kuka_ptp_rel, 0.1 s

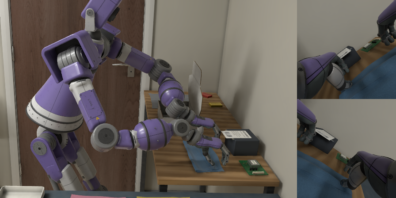R joints 49 25 -34 88 11 -44 29, 631 -141 28, 37 6 -93, 92 15 37, 26, tips 15 26 124, 21 67 125, 4 68 125, -13 68 122. L joints 86 20 -98 87 5 -74 100, 603 36 28, 37 7 -93, -92 -15 -37, 26, tips 15 -26 124, 21 -67 125, 4 -67 125, -13 -68 122. Torso joints 475. Base. Camera 539 -1510 748, -14 93 -33, 98 17 6

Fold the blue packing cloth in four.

R: PTP_REL {A1 0.29, A2 0.06, A3 0.04, A4 0.26, A5 0.41, A6 -0.95, A7 0.01}
R: GRIP(19.6)
R: SET_thumb({thumb_x 0.0, thumb_y 3.0, thumb_z 0.0})
R: SET_index({index_x 0.0, index_y -2.4, index_z 0.0})
R: SET_middle({middle_x 0.0, middle_y -4.0, middle_z 0.0})
R: SET_ring({ring_x 0.0, ring_y -3.0, ring_z 0.0})
L: PTP_REL {A1 0.23, A2 0.22, A3 0.32, A4 0.41, A5 0.79, A6 -0.05, A7 -0.44}
L: GRIP(18.8)
L: SET_thumb({thumb_x 0.0, thumb_y -3.9, thumb_z 0.0})
L: SET_index({index_x 0.0, index_y 4.0, index_z 0.0})
L: SET_middle({middle_x 0.0, middle_y 4.1, middle_z 0.0})
L: SET_ring({ring_x 0.0, ring_y 3.0, ring_z 0.0})
